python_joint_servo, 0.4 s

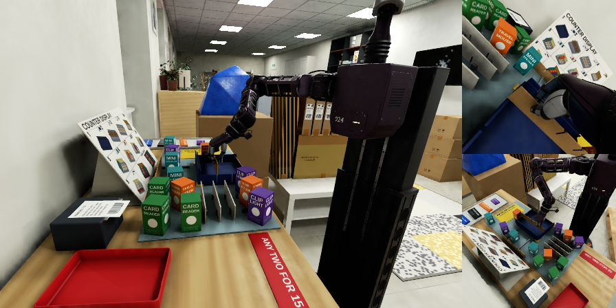R joints 94 71 -124 124 24 -58 90, 460 -290 92, 10 -8 -99, 98 -17 11, 0, tips 13 33 104, 20 45 105, 5 44 106, -9 35 47, -18 35 43. Torso joints 756. Base. Camera 781 471 386, -43 -85 -30, -90 44 4
arm.servo_j([1.636, 1.242, -2.159, 2.158, 0.418, -1.019, 1.566])
arm.gripper.move(0.000)
arm.move_thumb(0.013, 0.033, 0.104)
arm.move_index(0.020, 0.045, 0.105)
arm.move_middle(0.005, 0.044, 0.106)
arm.move_ring(-0.009, 0.035, 0.047)
arm.move_little(-0.018, 0.035, 0.043)
torso.move(0.756)
base.move(0.000, 0.000, 0.000)

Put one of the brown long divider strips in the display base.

arm.servo_j([1.617, 1.237, -2.159, 2.150, 0.398, -1.013, 1.583])
arm.move_thumb(0.014, 0.044, 0.100)
arm.move_index(0.019, 0.041, 0.103)
arm.move_middle(0.005, 0.037, 0.103)
arm.move_little(-0.018, 0.036, 0.043)
